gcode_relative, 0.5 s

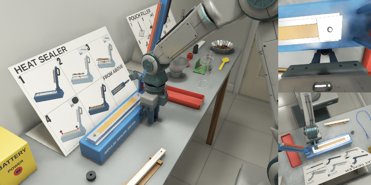R 488 -121 15, 0 0 -100, 1 -100 0, 26. Camera 204 443 544, 43 -71 -55, -85 -52 0

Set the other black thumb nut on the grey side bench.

G91 G1 X0.6 Y0.1 Z1.4 A-0.1 B-0.2 C0.1 S47.2
